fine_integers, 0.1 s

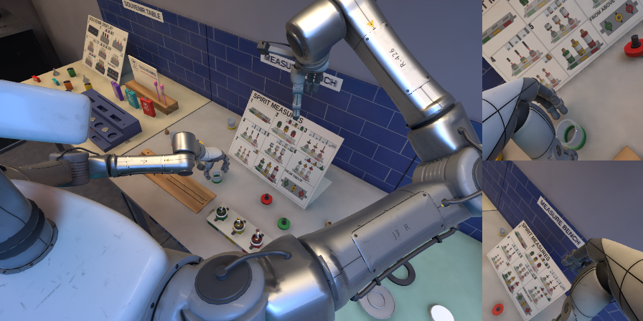R 600 -207 500, 0 0 -100, 100 0 0, 104, tips 9 -10 133, 25 112 135, 7 113 135, -11 113 131. L 670 74 42, 0 0 -100, -87 49 1, 57, tips 13 -14 134, 25 -88 135, 7 -87 135, -11 -44 71. Base. Camera -2 -281 892, 65 24 -72, 36 -93 1
60012,-20651,49972,-22198,-22208,21,10370,877,-993,13308,2489,11226,13491,651,11268,13534,-1137,11309,13134,67035,7389,4248,15809,-27110,-65,5707,1264,-1417,13373,2537,-8755,13539,666,-8733,13522,-1089,-4350,7137,0,0,0

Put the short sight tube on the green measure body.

60031,-20652,49971,-22196,-22207,22,10370,878,-985,13311,2491,11221,13493,655,11266,13535,-1140,11305,13136,67026,7395,3345,15824,-27122,-38,5688,1254,-1473,13396,2563,-8791,13537,670,-8776,13517,-1090,-4313,7182,16,11,4
